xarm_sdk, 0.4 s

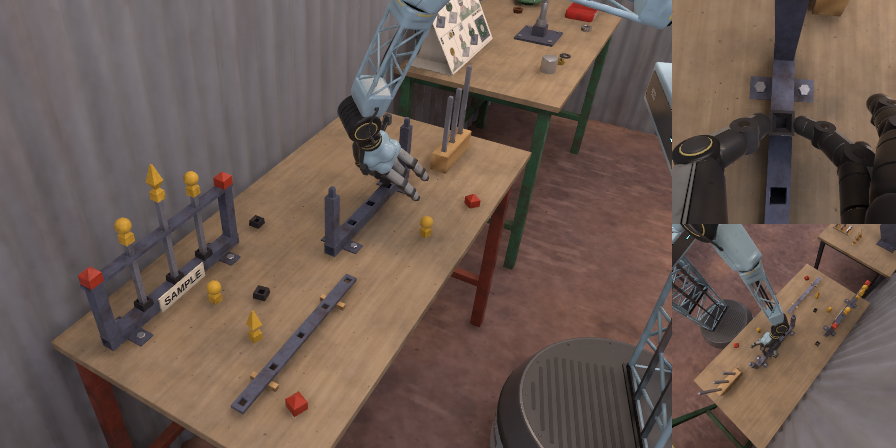R 702 -214 72, -19 -50 -85, -95 31 3, 22, tips 0 -26 175, 30 95 177, 0 19 177, -30 95 177. Base. Camera 519 1135 964, 18 -77 -61, -97 -23 0
arm.set_servo_cartesian([702.0, -214.3, 72.4, 178.0, -31.9, -106.7])
arm.set_gripper_position(124)
arm.move_thumb(0.0, -26.2, 175.1)
arm.move_index(30.3, 94.6, 176.6)
arm.move_middle(0.0, 19.3, 176.9)
arm.move_ring(-30.3, 94.7, 176.5)
base.move(0.0, 0.0, 0.0)

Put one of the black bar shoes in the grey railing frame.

arm.set_servo_cartesian([699.8, -219.6, 63.6, 177.7, -31.5, -107.1])
arm.set_gripper_position(43)
arm.move_thumb(0.0, -16.6, 172.1)
arm.move_index(30.3, 94.4, 176.7)
arm.move_middle(0.0, 3.3, 170.9)
arm.move_ring(-30.3, 94.4, 176.7)
base.move(0.1, 0.0, 0.0)
